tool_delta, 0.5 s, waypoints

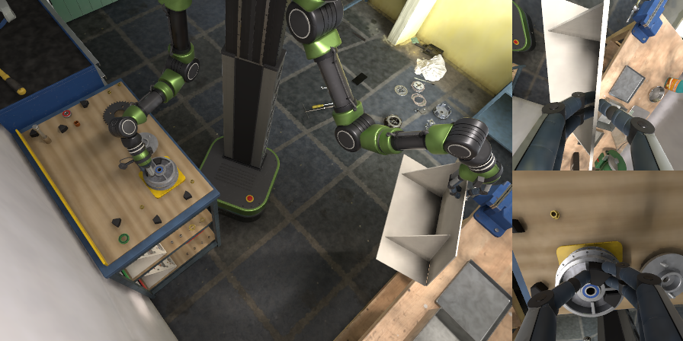R -346 1220 596, -2 100 1, -66 -2 75, 17, tips 0 -18 144, 12 15 146, -12 18 146. L 645 832 367, 21 97 -9, 89 -23 -39, 0, tips 0 6 145, 12 -8 146, -12 -8 146. Base. Camera 2176, 6 89 45, 100 -7 0

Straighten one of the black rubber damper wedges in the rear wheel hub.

R500500505500500500485t500506498i500495499m500492498 L500500499t500478488i500520490m500522488 B500500500
